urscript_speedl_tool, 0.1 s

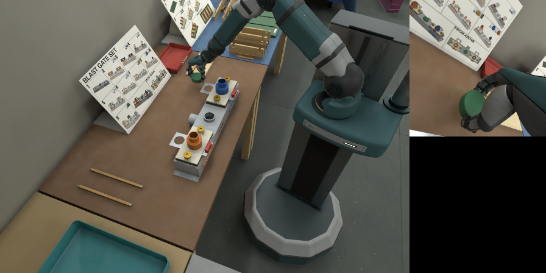R -78 908 1107, 0 100 0, -75 0 66, 51, tips 15 13 124, 24 79 125, 6 80 126. Base. Camera 1801, -3 78 63, 100 4 0

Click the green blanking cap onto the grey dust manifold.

speedl(in_tool([0.038, -0.047, -0.127, 0.00, 0.00, 0.00]), a=5)
rq_move(158)
set_thumb([0.000, 0.000, 0.000])
set_index([0.000, 0.000, 0.000])
set_middle([0.000, 0.000, 0.000])
set_base([0.000, 0.000, 0.00])
